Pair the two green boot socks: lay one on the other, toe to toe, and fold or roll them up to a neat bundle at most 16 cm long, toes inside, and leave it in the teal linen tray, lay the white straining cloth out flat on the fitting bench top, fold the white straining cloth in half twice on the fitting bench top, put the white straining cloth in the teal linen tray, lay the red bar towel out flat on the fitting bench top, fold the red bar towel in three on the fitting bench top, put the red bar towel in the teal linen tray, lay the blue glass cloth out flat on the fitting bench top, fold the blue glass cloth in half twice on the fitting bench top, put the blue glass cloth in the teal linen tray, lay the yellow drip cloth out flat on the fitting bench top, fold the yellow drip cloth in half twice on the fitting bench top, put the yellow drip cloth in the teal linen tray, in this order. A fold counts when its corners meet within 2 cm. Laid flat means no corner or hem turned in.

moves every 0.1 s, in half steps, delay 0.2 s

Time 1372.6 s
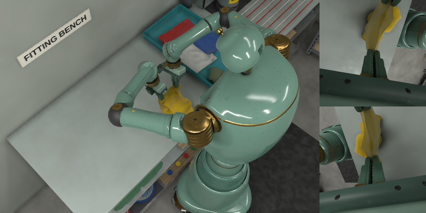C561 R526856475511595471430528566004e590783517 L508858459528596490567473431002e475784391

R473534500506494508500 L488532517509506506500
R474532495506492511500 L489528516509506506500
R474532492504492509500 L495528516509508506500
R473530490504492509500 L500528520509508506500
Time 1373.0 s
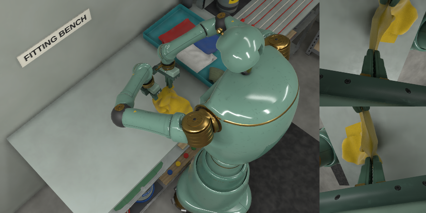C561 R518865480507597475429522567004e586788513 L500866464524597494568478430002e477789393

R472528483503490510500 L503530520511508504500
R472528479504488512500 L504530519511510504500
R474528475504486512500 L508532521511510504500
R476524471504486515500 L512530526514512505500
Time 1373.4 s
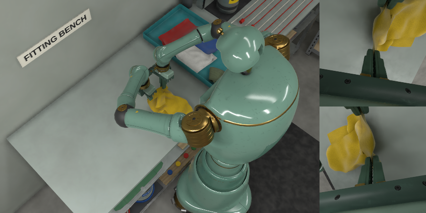C561 R510874484502598479428516567004e582793508 L493874468520598499569485429002e479793395

R480520463502488513500 L522526526515512506500
R482512456502488513500 L528518524514512505500
R485504444500484513500 L536510521512514503500
R489496436498484511500 L542500519
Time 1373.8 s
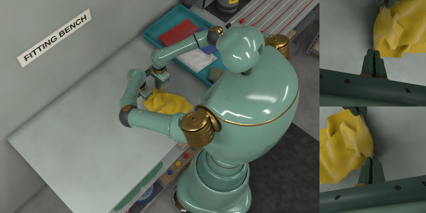C561 R504883489497599485428508569004e579797502 L487883473514599504570493429002e483798397

R495486431 L550490513509516498500
R499478426
hold
L566478511
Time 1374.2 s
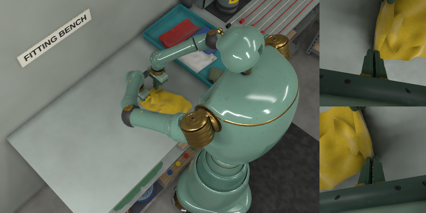C561 R502887492494599489428504569004e577800499 L483887475511599507570497429002e485800399

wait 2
R502470416 L564476512
R502468416
L564476512
L566476511
